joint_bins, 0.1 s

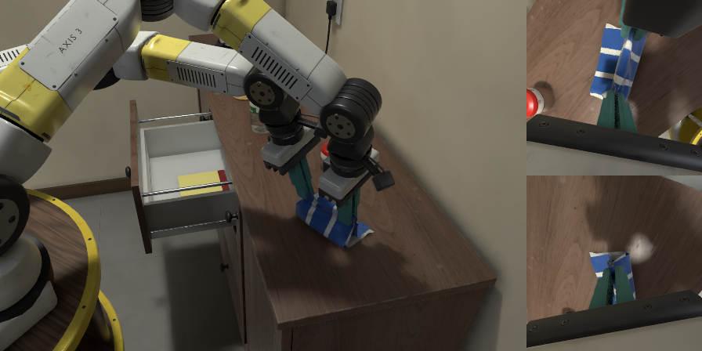R joints -5 56 -68 100 -108 -56 13, 563 -489 297, 24 1 -97, -95 21 -23, 7. L joints -17 87 78 66 -95 76 -20, 589 -383 297, 21 -19 -96, -95 21 -25, 3. Camera -87 -698 884, 68 42 -60, 52 -85 0

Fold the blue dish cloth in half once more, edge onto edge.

129 128 130 133 131 131 122 12 130 128 126 135 127 126 134 0
